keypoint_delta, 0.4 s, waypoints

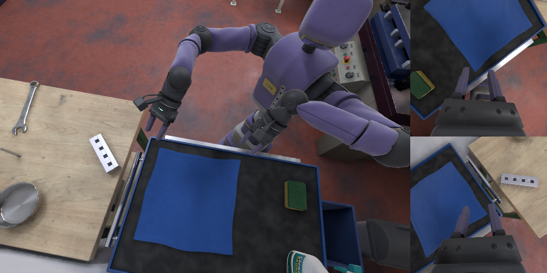R -127 525 251, -44 70 -56, -79 0 62, 35. L 162 525 211, -43 84 -32, -60 0 80, 35. Camera 769, 5 91 41, 100 -5 0

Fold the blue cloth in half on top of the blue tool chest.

R500607500499500500499500500 L500606500
